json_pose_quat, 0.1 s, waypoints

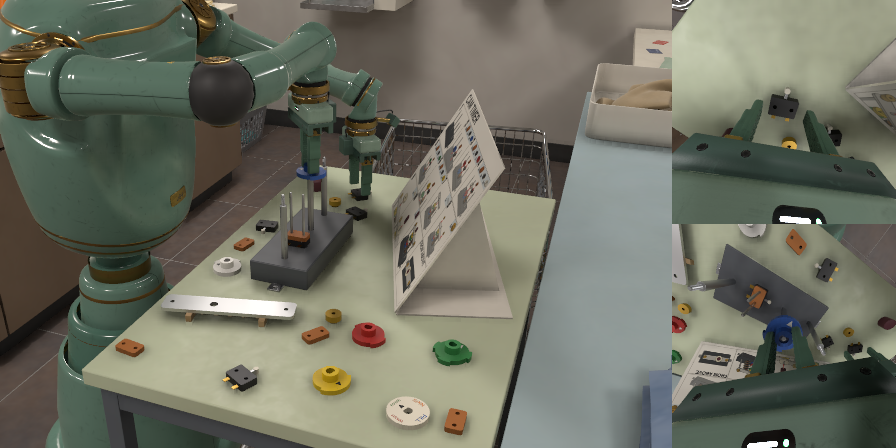R 416 26 175, 0 0 -100, -62 78 0, 23. L 443 286 32, 0 0 -100, 60 -80 0, 57. Base. Camera 814 -1149 662, -26 86 -44, 96 29 0
{"right": {"position": [0.416, 0.026, 0.175], "rotation": [0.001, 0.328, -0.945, 0.000], "gripper": 0.023}, "left": {"position": [0.443, 0.286, 0.032], "rotation": [0.001, 0.948, 0.317, -0.001], "gripper": 0.057}, "base": [0.000, 0.000, 0.000]}

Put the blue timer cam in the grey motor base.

{"right": {"position": [0.416, 0.025, 0.166], "gripper": 0.012}}
